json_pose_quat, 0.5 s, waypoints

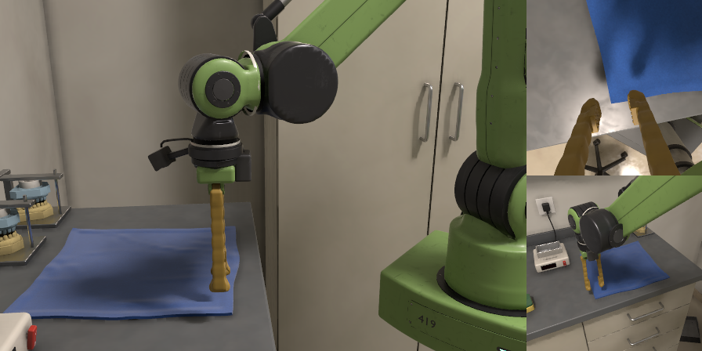R 489 -244 64, 0 0 -100, -73 -69 0, 32. Camera 937 220 392, -73 -62 -28, -65 76 -1
{"arm": {"position": [0.489, -0.244, 0.064], "rotation": [0.001, 0.918, -0.396, 0.002], "gripper": 0.032}}

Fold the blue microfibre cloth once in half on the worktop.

{"arm": {"position": [0.486, -0.247, 0.021], "rotation": [0.001, 0.913, -0.407, 0.001]}}
